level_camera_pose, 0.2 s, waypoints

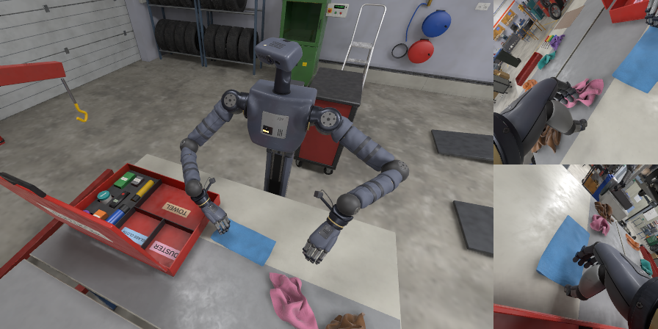R -117 927 607, 3 100 -7, 86 -6 -51, 52, tips 15 13 124, 21 81 125, 4 81 125, -13 81 122, -28 83 110. L 252 806 423, -1 100 -1, 77 1 64, 49, tips 15 -15 125, 21 -78 126, 4 -79 126, -13 -80 122, -28 -82 110. Base. Camera 982, 1 67 74, 100 -1 0
R471732402503600493586494449052t500500500i500500500m500500500r500500500l500500500 L563701356499600499577501564049t500500500i500500500m500500500r500500500l500500500 B500500500

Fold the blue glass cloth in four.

R471732402503600494589495454053m500499500l501501500 L566700355499600500579501561049i500499500
